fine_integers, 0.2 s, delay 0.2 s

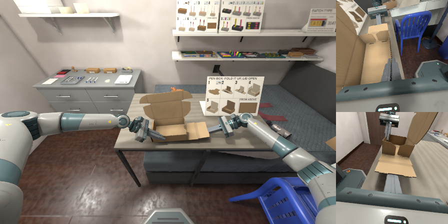R 587 -232 31, 0 88 -48, 100 0 0, 0. L 530 32 53, 1 -80 -60, -100 0 -1, 2. Base. Head 0 43. Camera 139 0 639, 73 0 -68, 0 -100 0
58655,-23191,3073,-15651,-15621,-9282,0,52980,3184,5296,16643,-16799,8405,202,0,0,0,12,7493

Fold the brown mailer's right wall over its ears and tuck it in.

58572,-20776,7925,-15539,-17278,-9586,0,52932,2860,4874,16990,-17141,8015,2,1,-2,2,1,7496
